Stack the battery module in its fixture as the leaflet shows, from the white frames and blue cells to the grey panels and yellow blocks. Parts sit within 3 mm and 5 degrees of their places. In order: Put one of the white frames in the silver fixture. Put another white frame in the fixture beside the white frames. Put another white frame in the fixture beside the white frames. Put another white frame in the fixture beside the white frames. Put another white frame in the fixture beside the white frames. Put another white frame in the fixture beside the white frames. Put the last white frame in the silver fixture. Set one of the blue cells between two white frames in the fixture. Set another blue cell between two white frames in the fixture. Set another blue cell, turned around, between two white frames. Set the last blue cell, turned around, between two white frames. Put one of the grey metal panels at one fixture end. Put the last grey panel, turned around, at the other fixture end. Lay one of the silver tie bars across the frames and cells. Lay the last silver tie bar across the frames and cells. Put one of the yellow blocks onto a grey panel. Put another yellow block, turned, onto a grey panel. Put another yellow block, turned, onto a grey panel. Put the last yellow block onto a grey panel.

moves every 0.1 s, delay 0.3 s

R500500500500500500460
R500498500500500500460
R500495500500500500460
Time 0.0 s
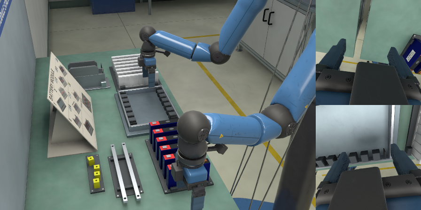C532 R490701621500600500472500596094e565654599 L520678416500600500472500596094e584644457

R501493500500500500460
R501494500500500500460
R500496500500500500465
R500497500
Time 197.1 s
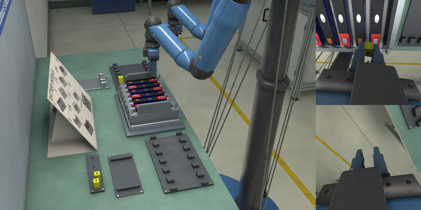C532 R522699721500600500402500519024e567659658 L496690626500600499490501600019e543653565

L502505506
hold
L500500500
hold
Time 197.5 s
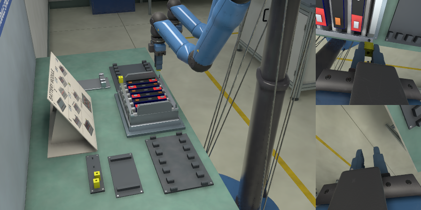C532 R522699721500600500402500519024e567659658 L501692639500600499475501597019e542650573

hold
L503506501
L505512501
L504512501
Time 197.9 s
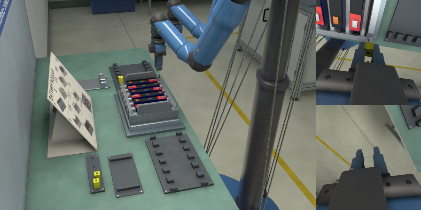C532 R522699721500600500402500519024e567659658 L501692639500600500476500597019e543650573

L502509500
L500508499
L500507499
L500509500
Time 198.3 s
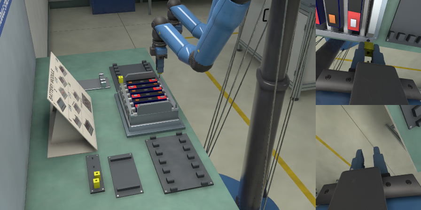C532 R522699721500600500402500519024e567659658 L503697640499600499476500597019e543650572

L500511500
L500511500
L500510500501500500500
L500511499
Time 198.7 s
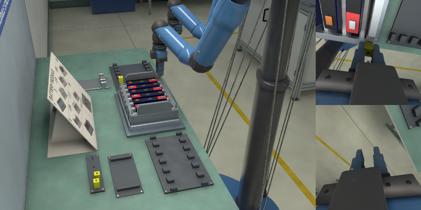C532 R522699721500600500402500519024e567659658 L503701640500600499476501597019e544651572

L500511500
L500506500
L500500500
L500498500
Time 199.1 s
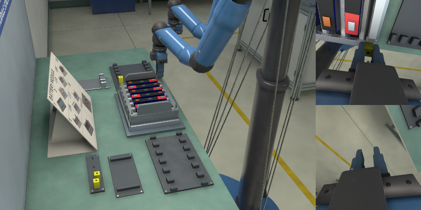C532 R523698721500600500402500519024e567659658 L503702640499600500476500597019e544651572

hold
hold
hold
L500498500500500500512
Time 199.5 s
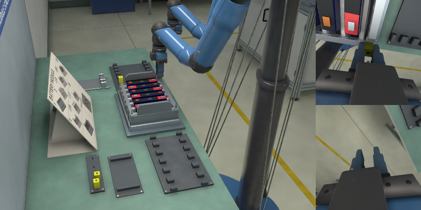C532 R522699721500600500402500519024e567659658 L503702640500600500476500597019e544651571

hold
hold
hold
hold
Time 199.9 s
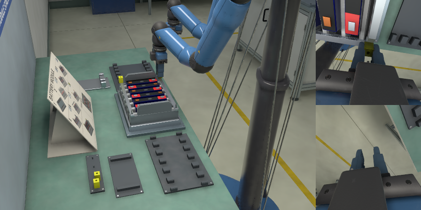C532 R522699721500600500402500519024e567659658 L503702640500600500476500597019e544651571

L500498499
L500495500
L500489500
L499484498
